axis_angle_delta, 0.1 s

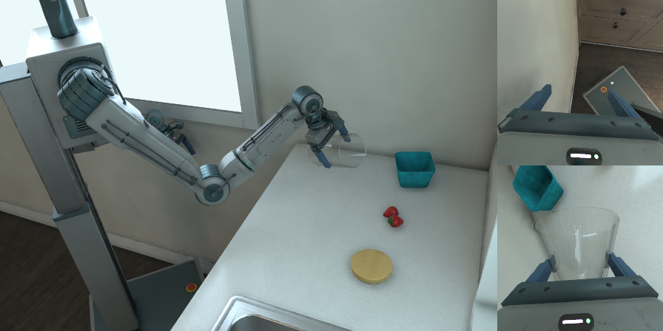R 711 -317 1024, 40 -4 -91, -84 -41 -35, 98. L 308 198 811, 35 -26 -90, -67 -74 -5, 110. Camera 171 -1330 1798, 20 79 -57, 94 -33 -12

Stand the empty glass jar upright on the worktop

right position: -0.1 0.2 1.3; rotation: -0.78 -0.60 0.19 10.7; gripper: 8.8
left position: 0.0 0.0 0.0; rotation: -0.41 -0.91 -0.03 0.1
